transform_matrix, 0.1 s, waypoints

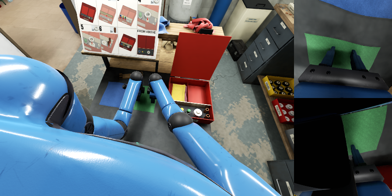R 513 181 13, 0 0 -100, 96 28 0, 50. L 481 288 13, 0 0 -100, 96 28 0, 50. Base. Head 26 60. Camera 89 29 800, 45 22 -87, 44 -90 0
right matrix: -0.277 0.961 -0.001 0.513 0.961 0.277 -0.003 0.181 -0.002 -0.001 -1.000 0.013; gripper: 0.050
left matrix: -0.281 0.960 0.002 0.481 0.960 0.281 0.002 0.288 0.001 0.003 -1.000 0.013; gripper: 0.050
base: 0.000 0.000 0.000
head: 0.451 1.050

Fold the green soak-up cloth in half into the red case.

right matrix: -0.277 0.961 -0.001 0.514 0.961 0.277 -0.002 0.181 -0.002 -0.002 -1.000 0.010; gripper: 0.042
left matrix: -0.281 0.960 0.001 0.481 0.960 0.281 0.001 0.288 0.001 0.002 -1.000 0.010; gripper: 0.042
base: 0.000 -0.001 0.000
head: 0.449 1.050
